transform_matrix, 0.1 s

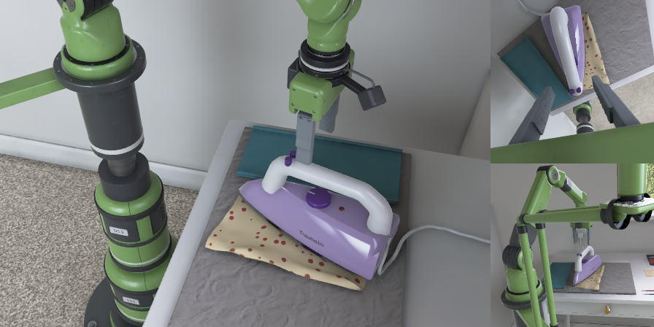R 418 188 210, -1 2 -100, 48 -87 -2, 68. Camera 890 -212 769, -61 36 -70, 51 86 0
matrix: 0.875 0.485 -0.005 0.418 0.485 -0.875 0.016 0.188 0.003 -0.017 -1.000 0.210; gripper: 0.068

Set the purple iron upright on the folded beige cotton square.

matrix: 0.875 0.484 -0.009 0.407 0.484 -0.875 0.014 0.179 -0.001 -0.017 -1.000 0.236
